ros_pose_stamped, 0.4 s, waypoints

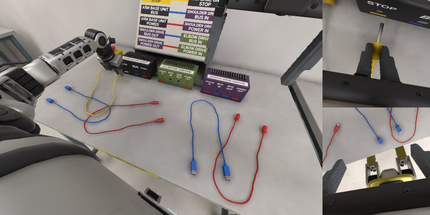R 342 10 318, 0 0 -100, 0 -100 0, 110. L 499 518 46, 34 4 -94, 13 -99 0, 14. Base. Head 30 49. Camera 108 39 426, 57 33 -75, 50 -87 0
right_pose: {position: {x: 0.3415, y: 0.0105, z: 0.3176}, orientation: {x: -1.000, y: 0.000, z: 0.000, w: 0.000}}
right_gripper: {position: 0.1100}
left_pose: {position: {x: 0.4985, y: 0.5182, z: 0.0461}, orientation: {x: -0.982, y: -0.065, z: -0.175, w: 0.011}}
left_gripper: {position: 0.0135}
base: {forward: 0.0000, left: 0.0000, turn_left: 0.000}
head: {pan: 0.521, tilt: 0.851}

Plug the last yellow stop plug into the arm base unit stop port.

left_pose: {position: {x: 0.5083, y: 0.5268, z: 0.0474}, orientation: {x: -0.983, y: -0.069, z: -0.172, w: 0.009}}
left_gripper: {position: 0.0002}
